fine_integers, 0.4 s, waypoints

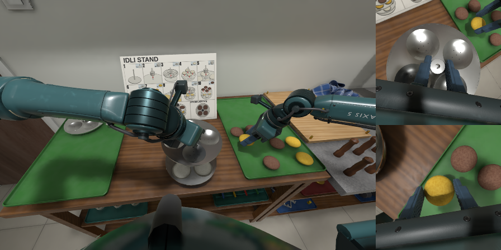R 448 -270 67, 26 31 -92, 77 -64 0, 55. L 392 -50 170, 46 -41 -79, -66 -75 0, 27. Base. Camera 111 -9 478, 72 -8 -69, -11 -99 0
44817,-26962,6662,-26425,-12319,-5552,5459,39184,-4967,16984,25904,-9835,8862,2660,0,0,0

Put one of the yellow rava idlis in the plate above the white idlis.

44806,-26988,6687,-26426,-12321,-5565,5265,39205,-4929,16225,25906,-9835,8868,1775,-25,-24,1
